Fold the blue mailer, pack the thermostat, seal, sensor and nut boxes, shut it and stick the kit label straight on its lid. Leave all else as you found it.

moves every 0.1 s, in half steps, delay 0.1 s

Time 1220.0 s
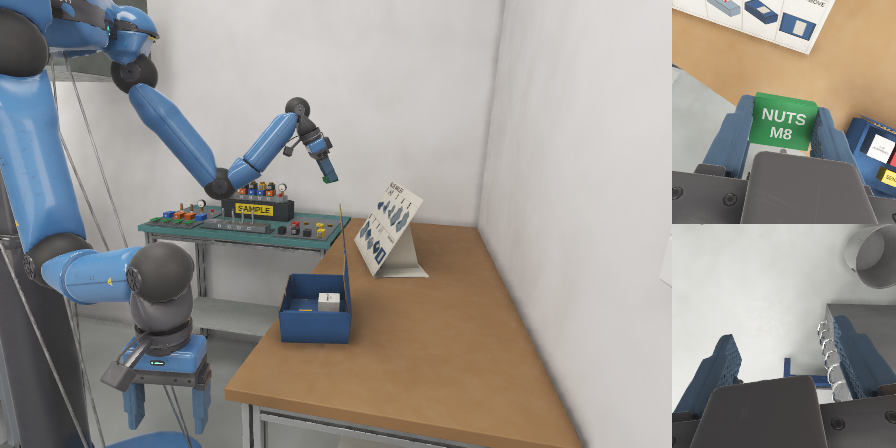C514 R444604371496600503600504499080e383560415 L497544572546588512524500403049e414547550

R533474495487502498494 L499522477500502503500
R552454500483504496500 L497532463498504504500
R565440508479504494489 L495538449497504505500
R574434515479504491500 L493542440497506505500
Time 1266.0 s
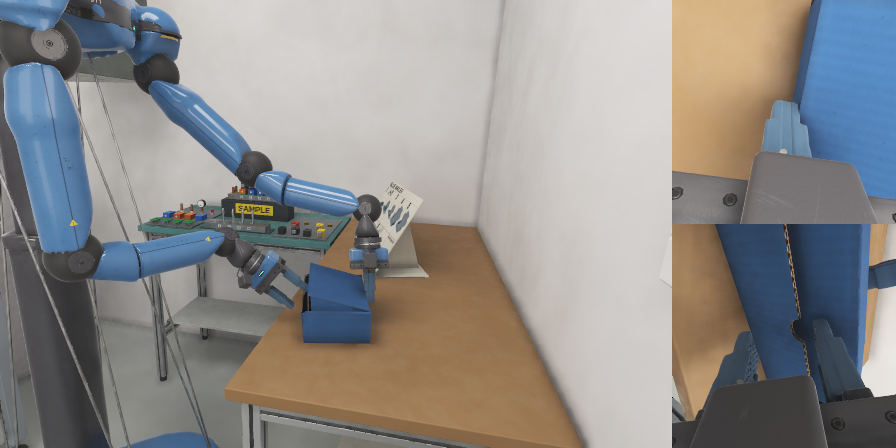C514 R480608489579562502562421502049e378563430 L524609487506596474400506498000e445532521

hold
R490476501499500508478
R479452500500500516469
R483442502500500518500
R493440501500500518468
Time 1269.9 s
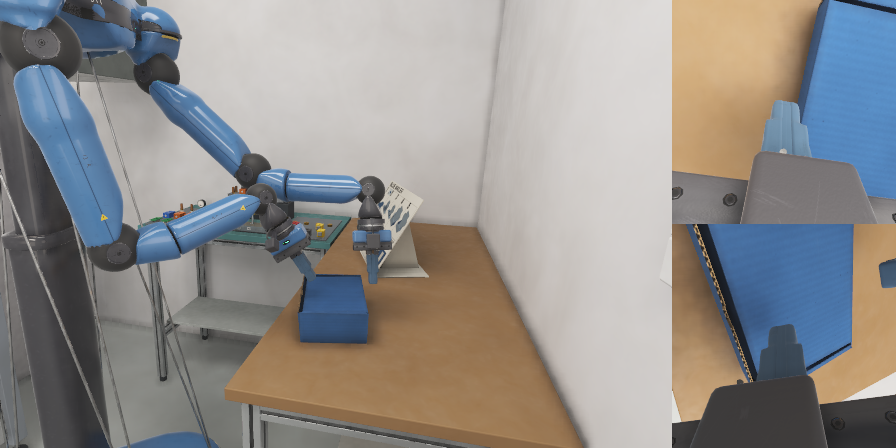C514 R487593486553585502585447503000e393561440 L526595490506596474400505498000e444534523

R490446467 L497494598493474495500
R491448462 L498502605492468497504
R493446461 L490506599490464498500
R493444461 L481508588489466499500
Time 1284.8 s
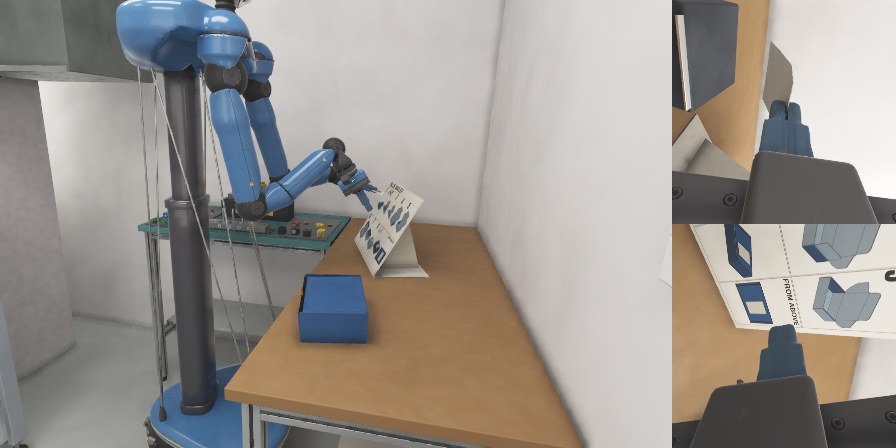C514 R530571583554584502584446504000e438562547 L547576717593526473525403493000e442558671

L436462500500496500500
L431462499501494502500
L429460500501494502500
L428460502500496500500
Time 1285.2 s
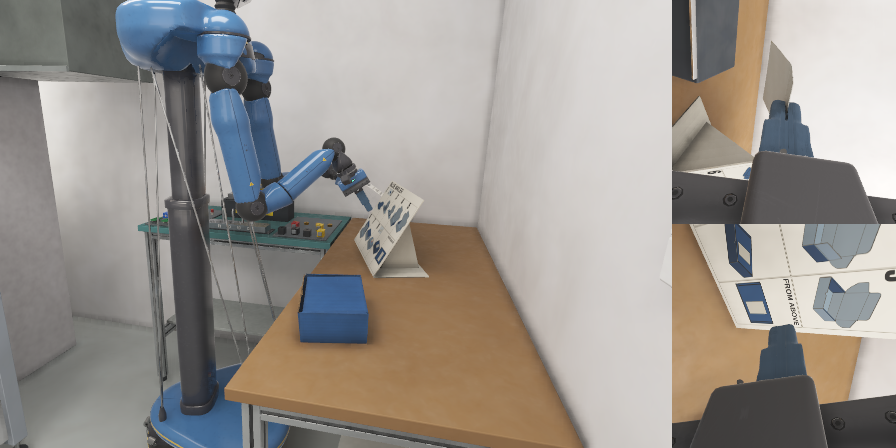C514 R530571583554584502584446504000e438562547 L532568717594527477526404494000e435561665

L429464503500496500500
L442472503500496500500
L457478503
L479488503
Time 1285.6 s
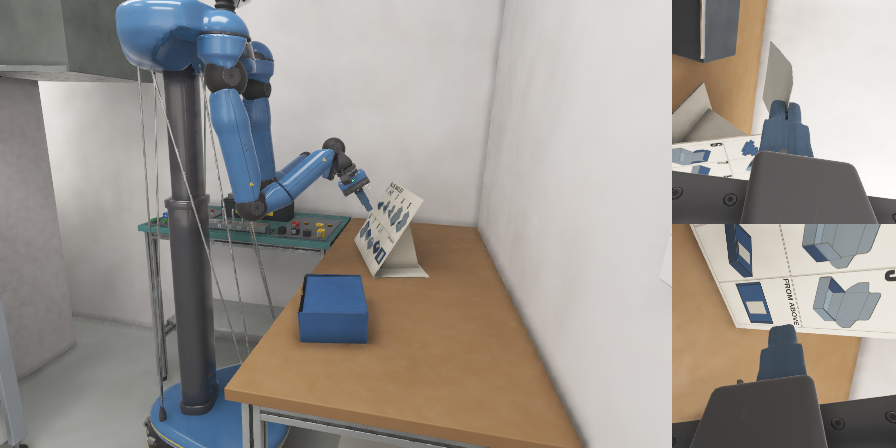C514 R530571583554584502584446504000e438562547 L518561718594527481527404494000e429562659

L496496501500500500500
hold
hold
hold
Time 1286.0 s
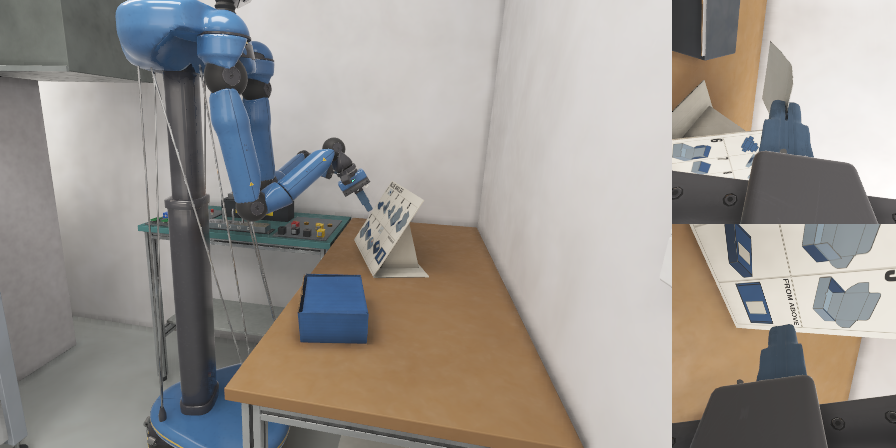C514 R530571583554584502584446504000e438562547 L517560718594527481527404494000e428562659

B499497500
B497493500
B494487500
B492482500
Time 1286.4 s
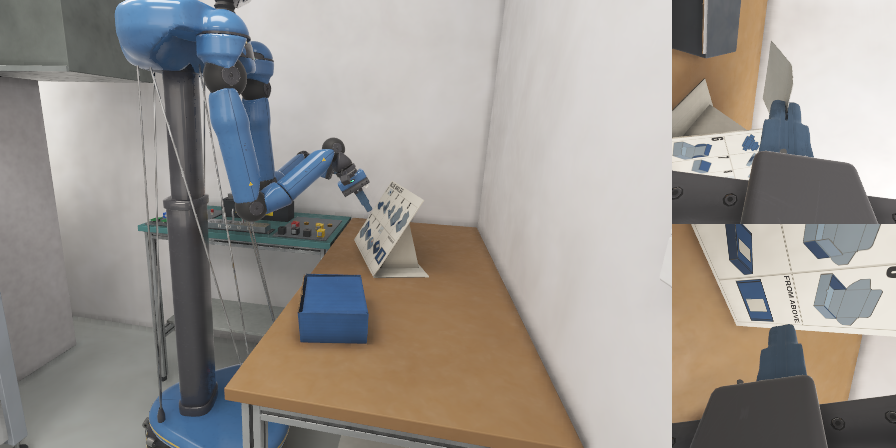C514 R529571581554584502584446504000e438562546 L516560716594527480527404495000e428562657

B490477499
B488472499
B486468499
B485464499
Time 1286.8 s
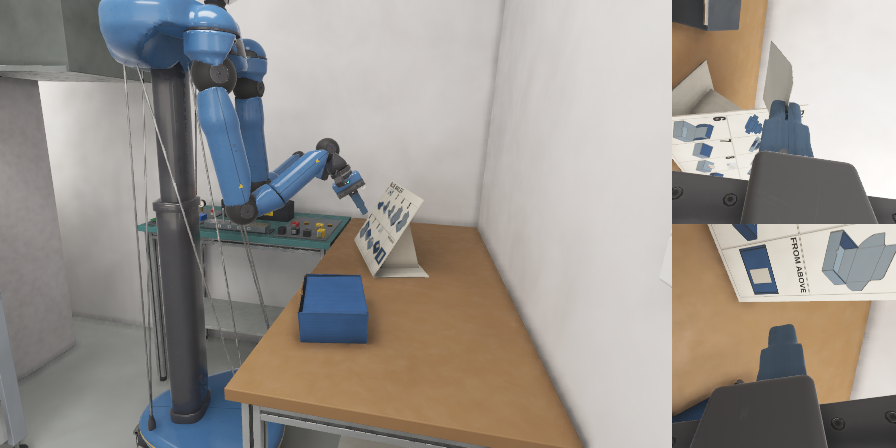C514 R524571570554584502584446504000e433562536 L512560705594527480527404494000e424562648

B483461499
B482457500
B481455499
B480452499
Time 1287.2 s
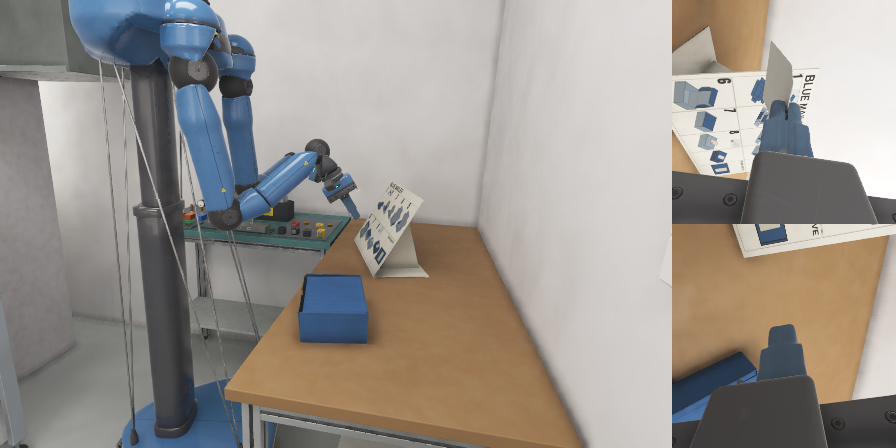C514 R517571551554584501584446504000e426562518 L504560687594527480527404494000e417562630

B478451499
B478449499
B478449499
B478448499
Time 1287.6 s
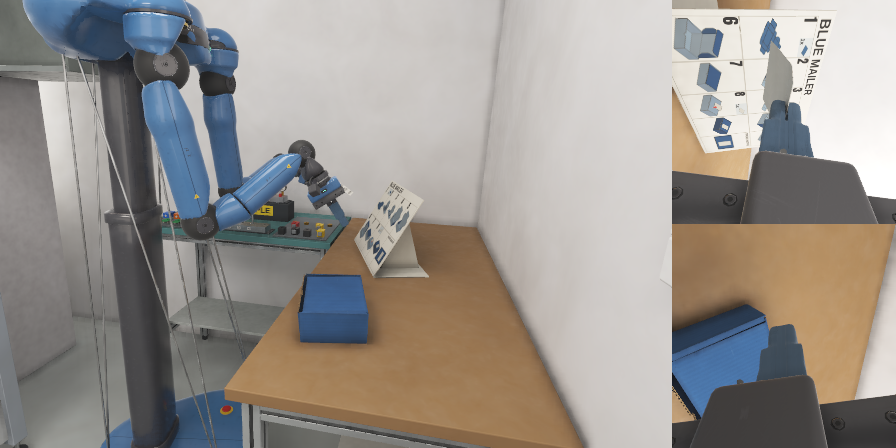C514 R507571528554584501584446503000e416562496 L495560664594527480527404494000e408562608

B478449499
B478450499
B479452499
B480453499
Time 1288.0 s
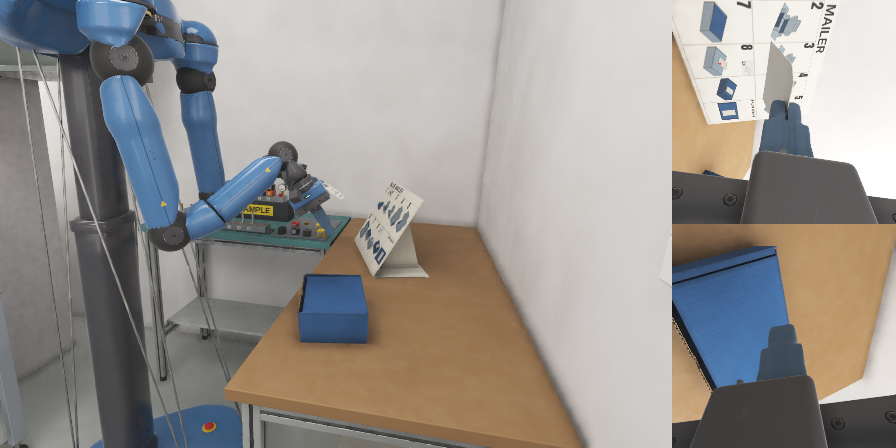C514 R497571505554584501584446503000e407562474 L486560640594527480527404494000e398562585

B481456499
B482459499
B484462499
B486466499
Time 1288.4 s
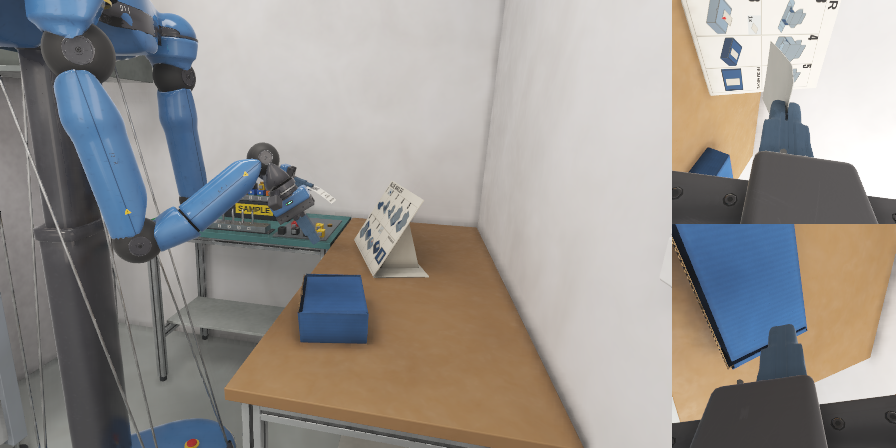C514 R489571485554584501584446503000e398562454 L478560621594527479526404494000e390562565

B488471500
B489475500
B491480499
B493485499
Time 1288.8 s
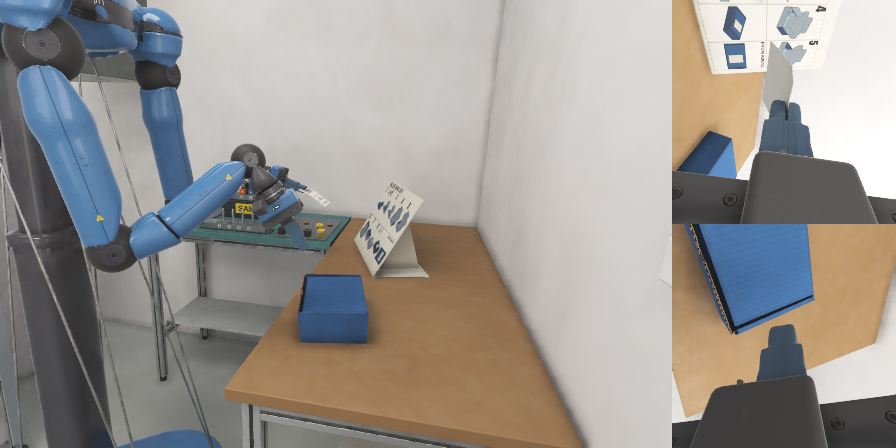C514 R484571473554584501584446503000e392562440 L473560608594527479527404494000e384562552

B496490500
hold
hold
L503502503498500501500
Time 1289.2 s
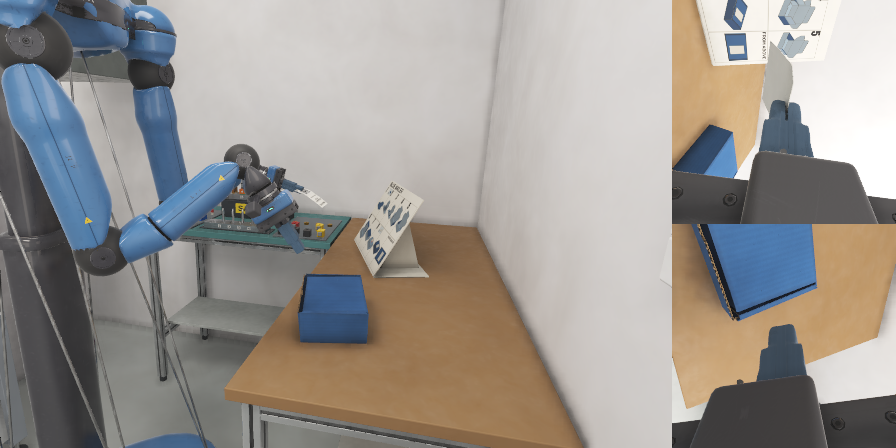C514 R482570469555584501584445503000e390562435 L471560604594527479526404494000e382562547

hold
hold
L497498497
hold
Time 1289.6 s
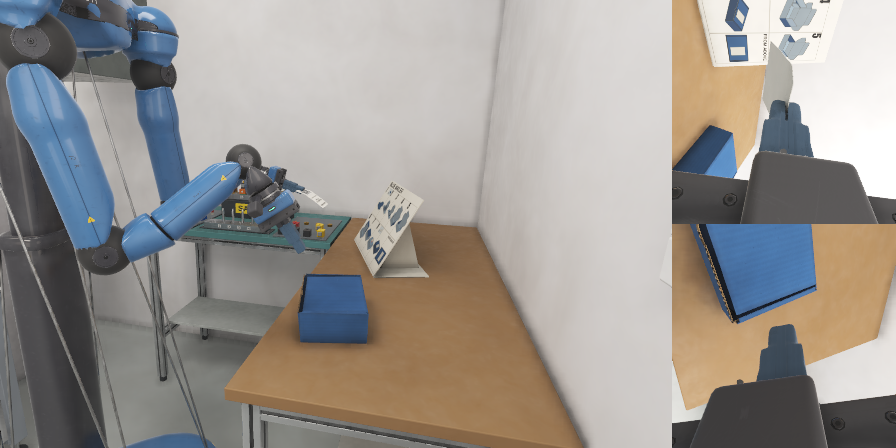C514 R482571470554584501584446503000e390562436 L472560605594528479527404495000e382562547

hold
hold
L515498487499500496500
L529496470498502491500
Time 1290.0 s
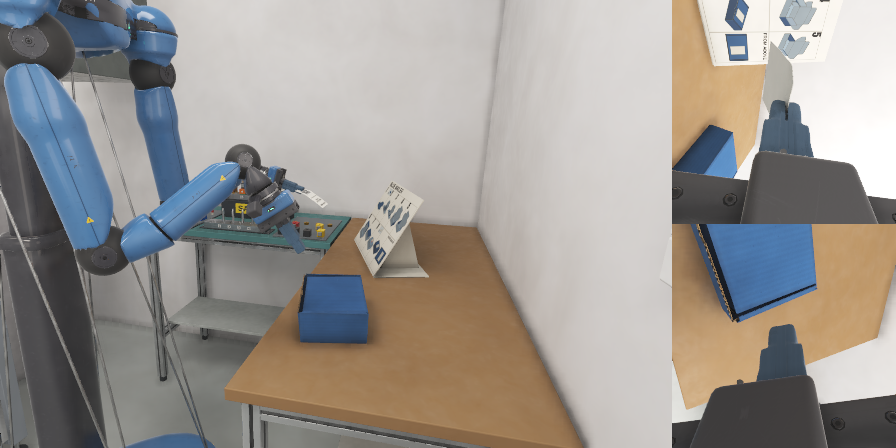C514 R482571470554584501584446503000e390562436 L472560605594527479527404495000e382562547

L542496451498502489500
L549498437497502484500
R506500498 L552502429496500483500
R513500497 L551504424495500485500
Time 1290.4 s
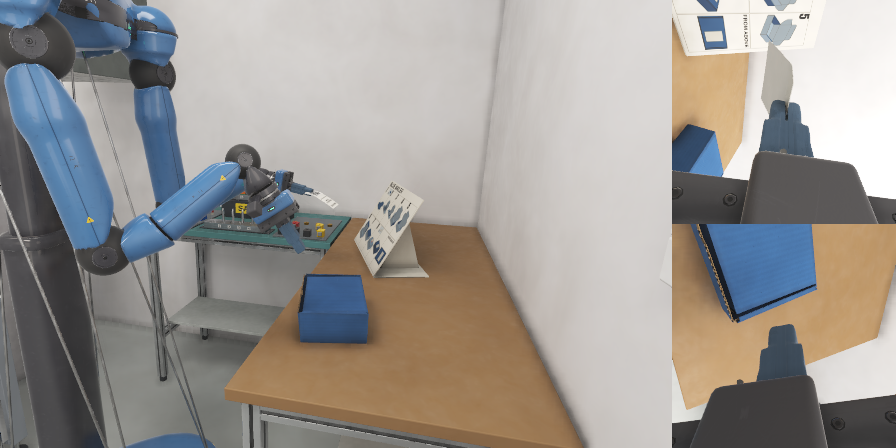C514 R482571470554584501584446503000e390562436 L482560593596517477517401496000e381563543

R521500497500500503500 L550506423494500487500
R524502498 L548506424494498487500
R526500496501500504500 L544502422494498487500
R526498496 L539498419494496487500
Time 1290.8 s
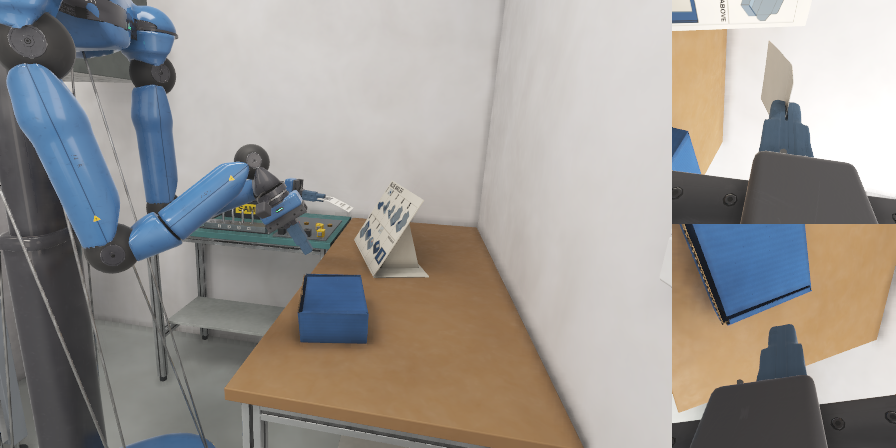C514 R487571469553585501585447503000e394561437 L493561576597506477507400501000e377563536

R526498496500500503500 L537498418495496488500
R529498496500500503500 L534496417495496488500
R529500496500500503500 L533494416495494491500
R527502498500500503500 L532494414495494494500
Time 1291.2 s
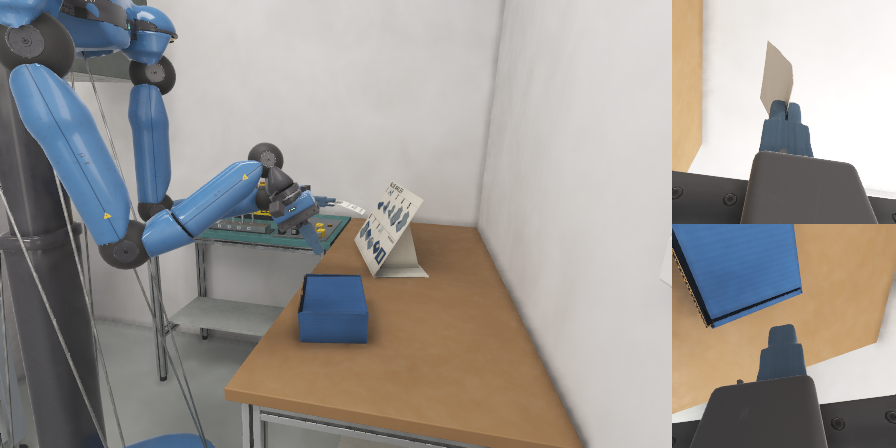C514 R493571468551586501586449502000e400560439 L501560558598497481498400505000e372563533

R526500496500502503500 L526498414495494494500
R523498496500502503500 L521504414496494495500
R524498495500500503500 L515512413497494497500
R524498495500500503500 L509518413497496500500
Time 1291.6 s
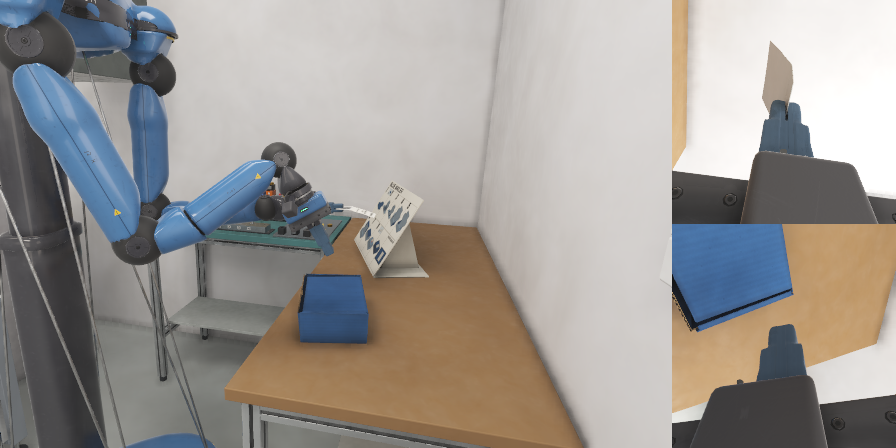C514 R499571467549587500587451502000e405558440 L507561539599493486494400508000e370563534

R521498497500500503500 L501526412497496503500
R516500500 L494530413498494504500
R507498499 L485536418501494507500
R502498499 L479536423501494507500
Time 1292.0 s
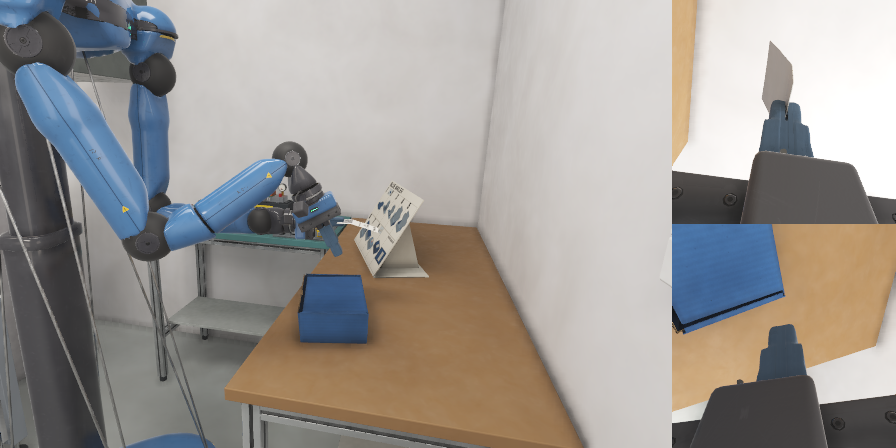C514 R503571467547588500588453502000e409556441 L506567519599496491496400509000e369563536

L476538426502494509500
L471542427503494510500
L470544431503494510500
L467548434505494512500
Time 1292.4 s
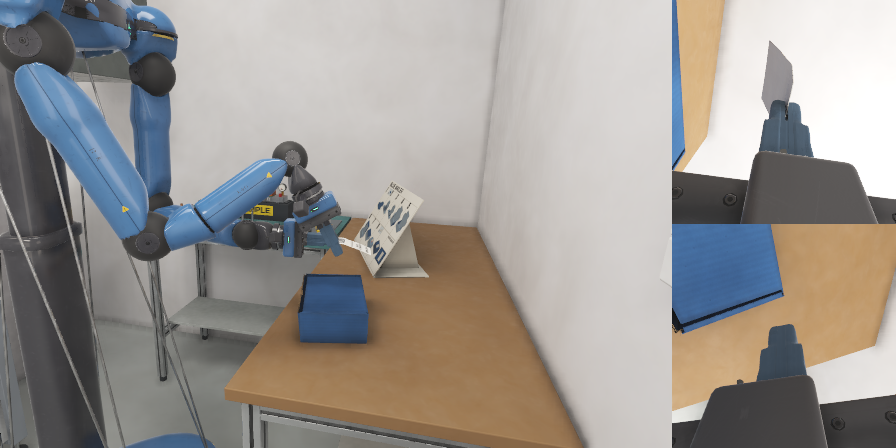C514 R503571466547588500588453502000e410556441 L500576503600503496503400507000e369563538

L464548436507494515500
L462546438507494515500
L467538449508496512500
L473526465505498509500
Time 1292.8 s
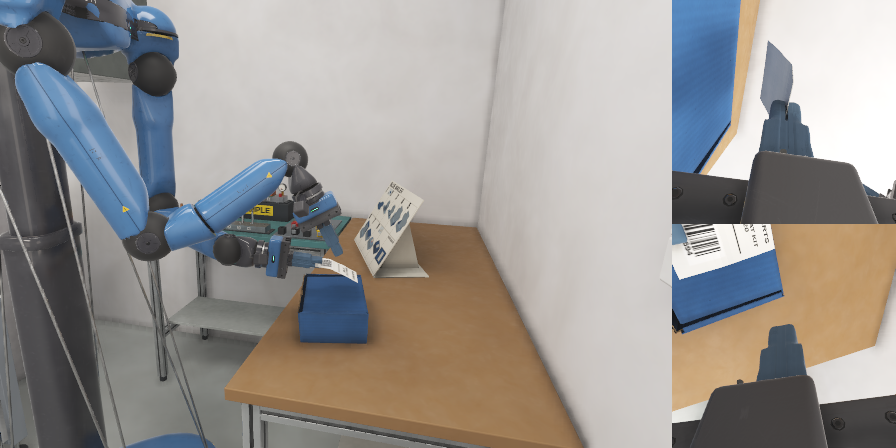C514 R503571467547588500588453502000e410556441 L492586489599512501512401502000e373563538

L484512482504500505500
L496504495501500502500
hold
hold
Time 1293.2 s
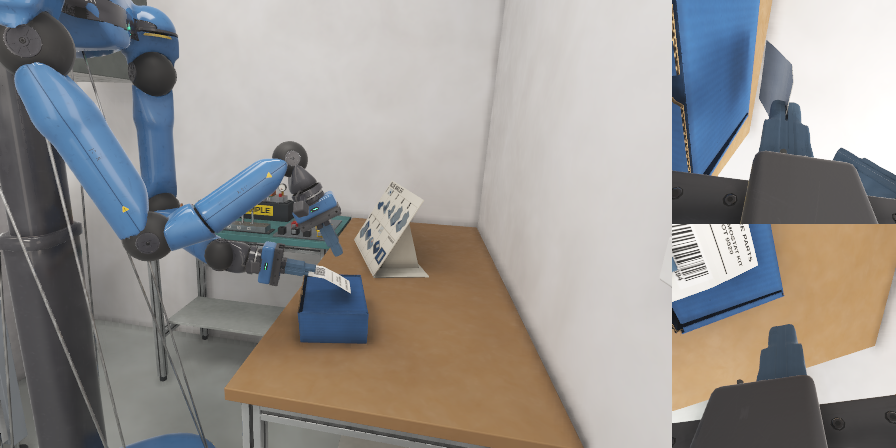C514 R503571466547588500588453502000e410556441 L489589486599515502515401500000e374563538

R507508518 L507502499
R514516535 L514506498
R520522538 L518512500
R522524534 L517516504
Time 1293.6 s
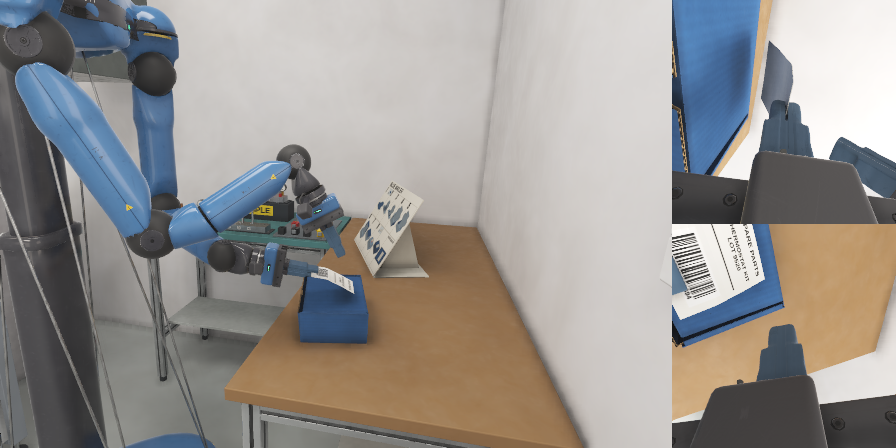C514 R505573471547588500588453502000e411555442 L492590485599515502515401500000e375563537

R519526534 L513516502
R516528534 L507516499
R516530531 L502514499
R515534527 L497514500
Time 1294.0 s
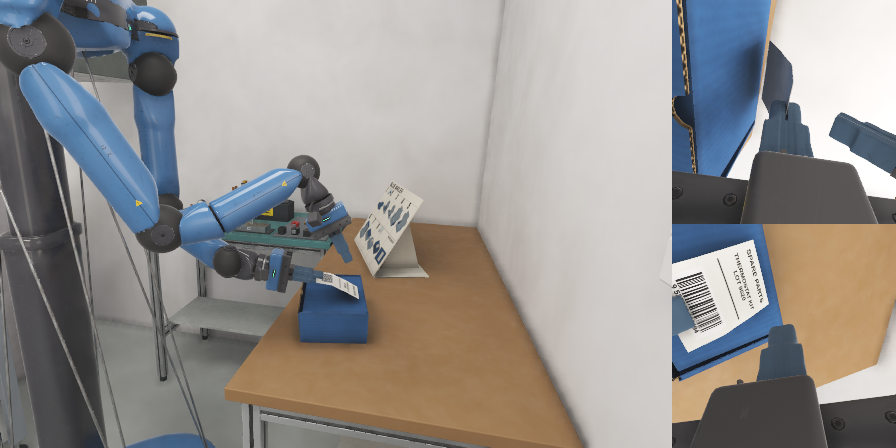C514 R510579479547588500588453502000e414553446 L494594486599515502515401500000e377563535

R515534524 L494516500
R514534522503500500500 L493518501
R511538519 L493518501
R509544516 L493518501
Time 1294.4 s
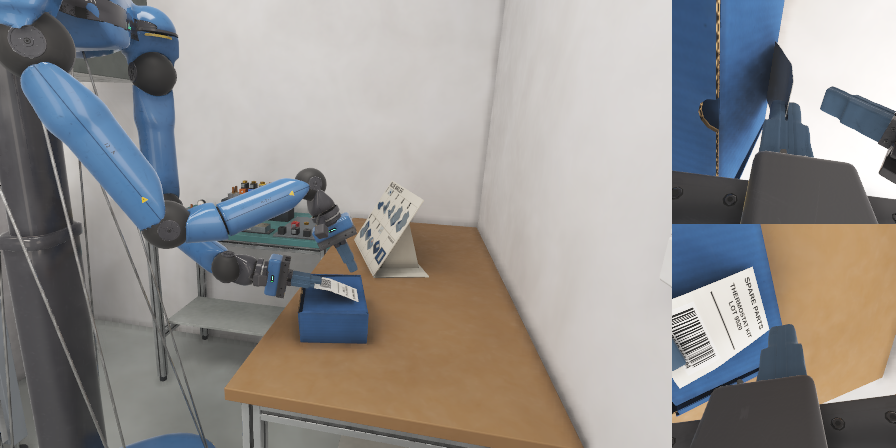C514 R513588484547588501588453502000e416552448 L493597486599515502515401500000e377563535

R506544510 L494516500
R507542505 L496512498
R505534503 L497506497
R504524502 L499504498
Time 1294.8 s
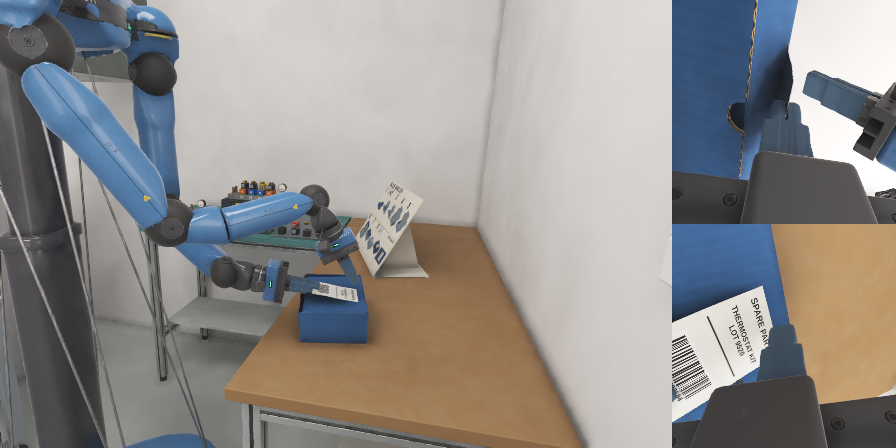C514 R515597486547588501588453502000e417551449 L492600486599515502515401500000e378563534

R503512500
hold
hold
hold
R498500501
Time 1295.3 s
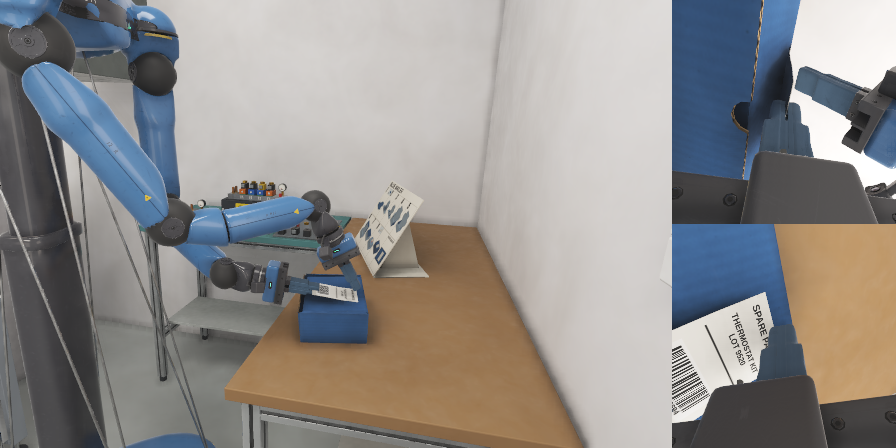C514 R516600486547588501588453501000e417551449 L492601486599515502515401500000e378563534

hold
R500506500
R500516500
R498522501497500500500
R497522503
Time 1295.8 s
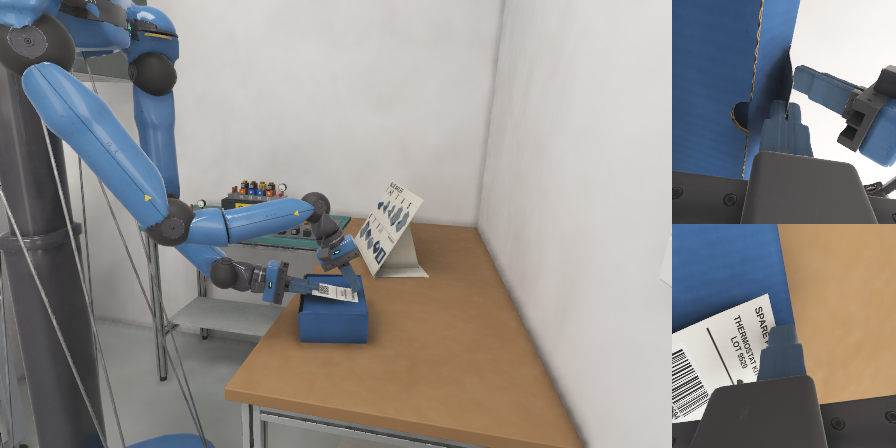C514 R516601486547588501588453501000e417551449 L492601486599515502515401500000e378563534

R497516503
R499514498
R500516500
hold
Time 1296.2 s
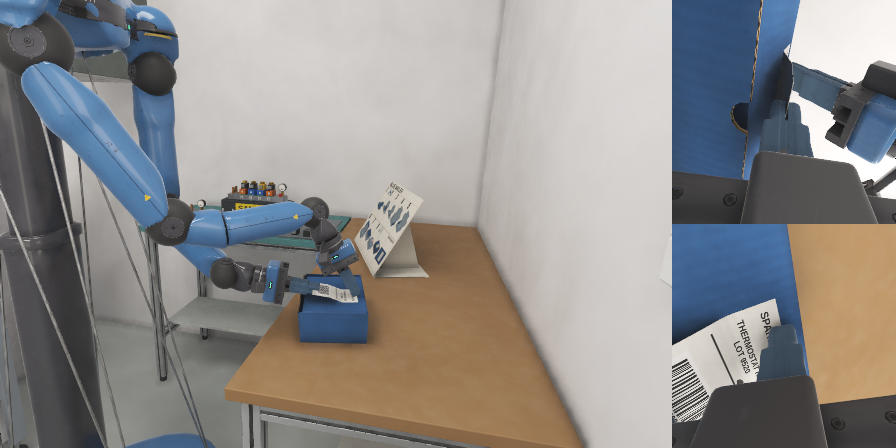C514 R515604487548588500588452502000e417551449 L492601486599515502515401500000e378563534

hold
L497498500500500500514
L497498500500500500508
hold
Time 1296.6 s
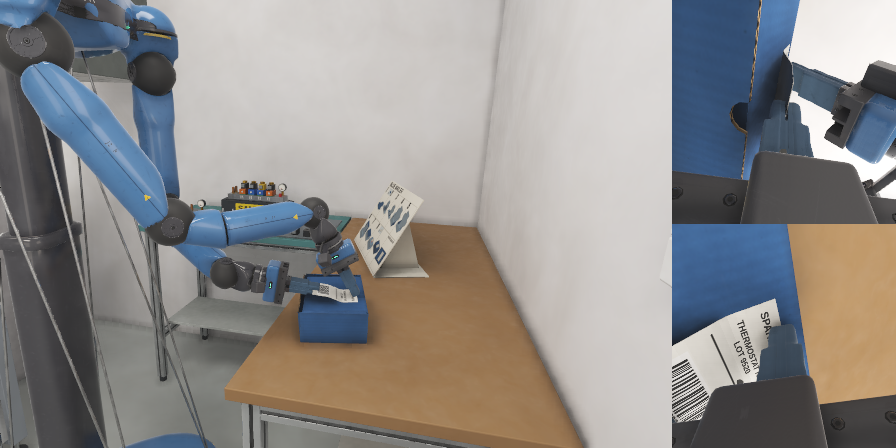C514 R515604487548588500588452502000e417550449 L492601486599515502515401500000e378563534

hold
hold
hold
L504500502500500500503
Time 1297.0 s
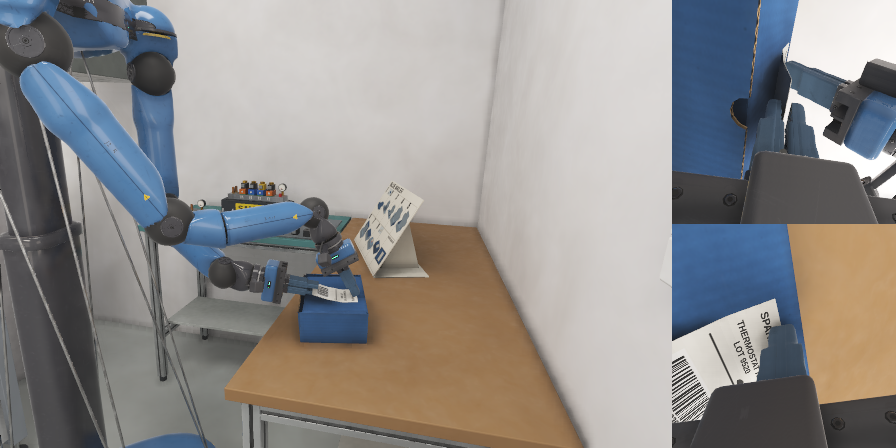C514 R515604487548588500588452502000e417550449 L491600486599515502515401500007e378563534

L504498502
L498498501
L493498501
L484498500
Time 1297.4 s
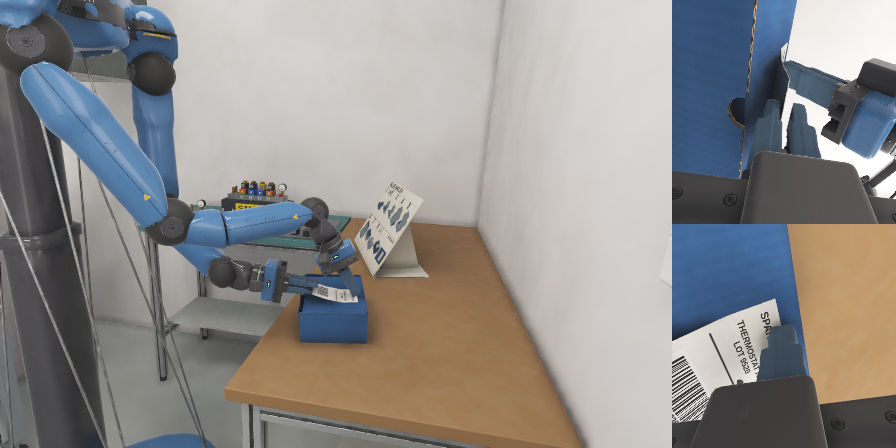C514 R515604487548588500588452502000e417550449 L491600486599515502515401500009e377563535

L477500501
L469498503
L463492506
L458488515500500500513
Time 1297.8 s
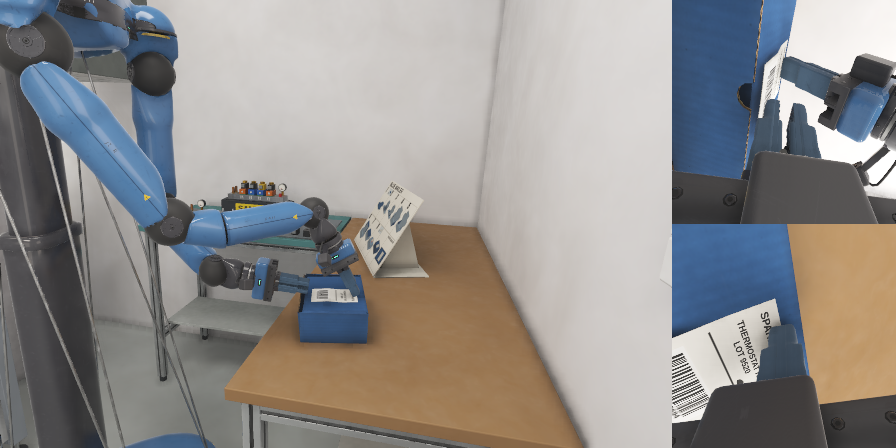C514 R515604487548588500588452502000e417550449 L484599486599515502515401500009e374563538

L455484528
L457480542500500500533
L465478557
L477476568500500500535
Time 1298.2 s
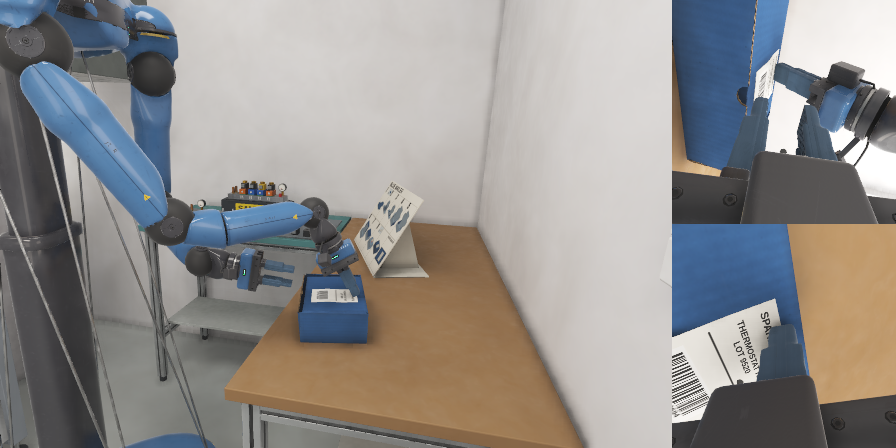C514 R515604487548588500588452502000e417550449 L474595493599515502515401500035e366562547

L489472576
L498470584500500500524
L505470591
L512472593500500500518
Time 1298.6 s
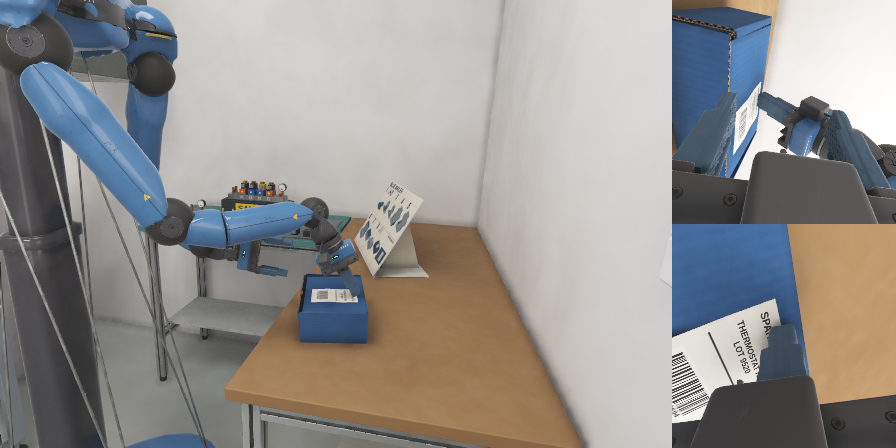C514 R515604487548588500588452502000e417550449 L471588511599516502516401500080e352558554

L517478591
L518484577
L516488552
L512492529
